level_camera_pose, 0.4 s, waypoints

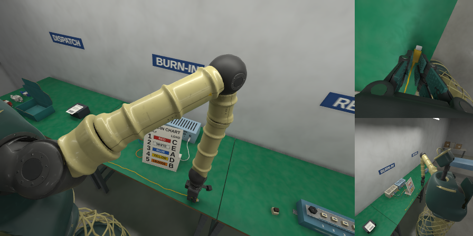R 127 915 389, 0 100 0, -40 0 -92, 15. Base. Camera 945, 3 65 76, 100 -5 0
R532729347500600500460500408015 B500500500

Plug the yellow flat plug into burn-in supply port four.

R529712359500600500464500407000
